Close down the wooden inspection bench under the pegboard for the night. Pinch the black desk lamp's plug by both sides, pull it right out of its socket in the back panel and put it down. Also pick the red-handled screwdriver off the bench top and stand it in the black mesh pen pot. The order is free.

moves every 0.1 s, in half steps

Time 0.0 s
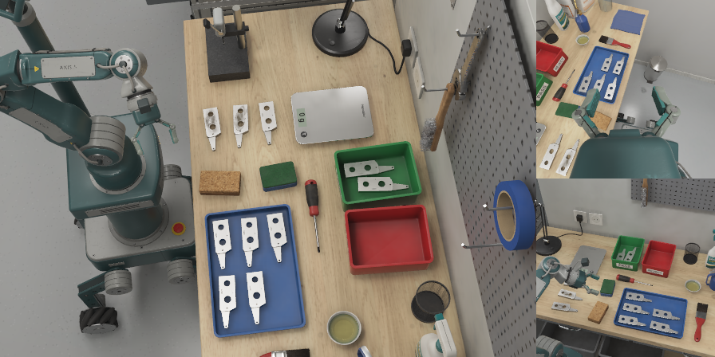C565 R420864433530551420408492461070

R500498498
R506500503500498500500
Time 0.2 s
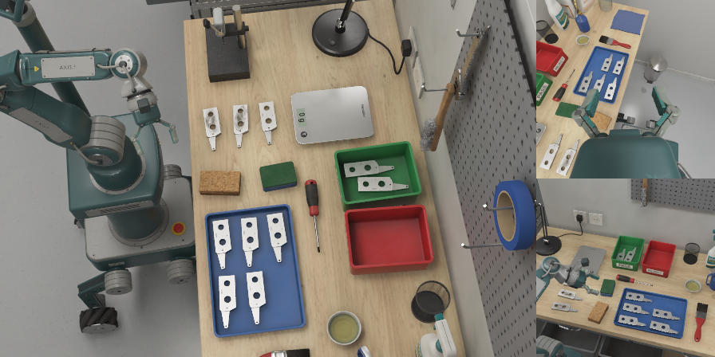C565 R421864433531551420408492461070

R517502511500492500500
R538506521498484502500
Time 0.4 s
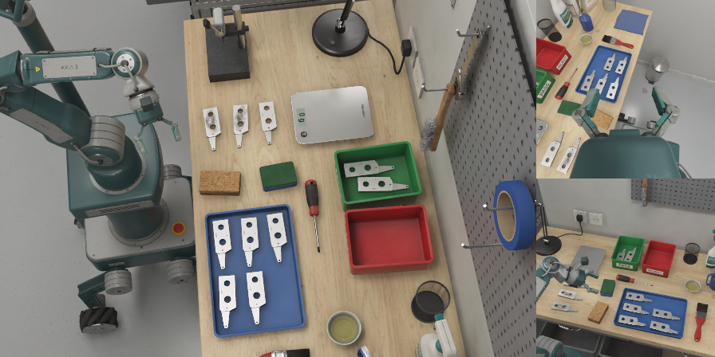C565 R423865435534551421410492457070

R559510535496476504500
R581516551496468504500
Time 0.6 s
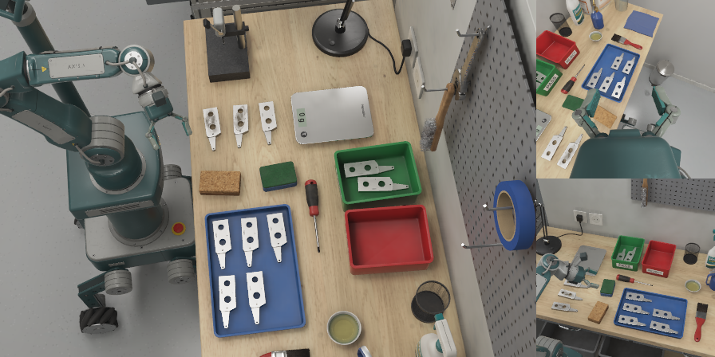C565 R431866439540550424415490448070

R596520562496464504500
R604524567497464506500
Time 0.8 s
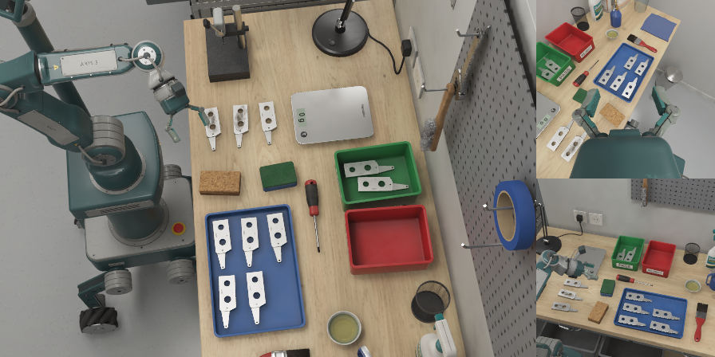C565 R442869446549550429423487437070

R604524569499466506500
R604524571498468504500
